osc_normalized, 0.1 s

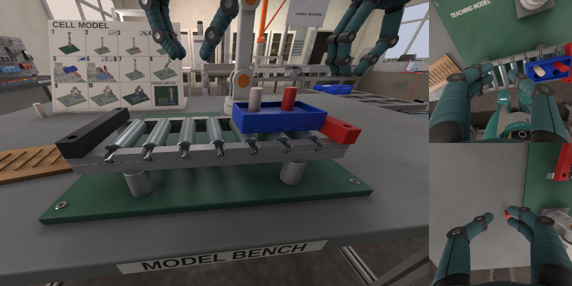R 516 -240 129, -2 4 -100, -17 98 5, 24, tips 0 -21 146, 12 20 147, -12 20 146. L 419 51 155, 1 6 -100, -16 -99 -7, 25, tips 0 22 146, 12 -20 147, -12 -20 147. Base. Head 3 30. Camera 188 5 138, 87 5 -50, 6 -100 0

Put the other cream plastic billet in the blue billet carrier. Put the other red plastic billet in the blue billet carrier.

[0.081, 0.051, -0.089, 0.005, 0.001, -0.002, 0.62, 0.000, 0.000, 0.000, 0.000, 0.000, 0.000, 0.000, 0.000, 0.000, 0.056, 0.176, 0.002, -0.003, -0.001, 0.072, 0.60, 0.000, 0.000, 0.000, 0.000, 0.000, 0.000, 0.000, 0.000, 0.000, 0.000, 0.000, 0.000, 0.000, 0.000]
